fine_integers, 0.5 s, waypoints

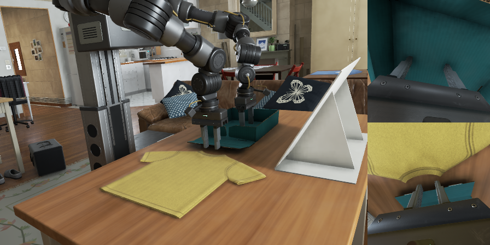R 476 -135 25, 1 3 -100, -100 9 0, 32. L 499 177 15, 0 0 -100, -9 -100 0, 80. Base. Camera 862 -961 338, -49 84 -24, 87 49 -8
47598,-13510,2514,-21067,22981,265,3197,49924,17728,1475,-31375,1470,-60,7993,0,0,0

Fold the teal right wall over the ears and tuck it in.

47818,-12024,4357,-20459,22320,1590,3211,49906,17772,177,-31372,1476,-15,8031,-2,0,-2
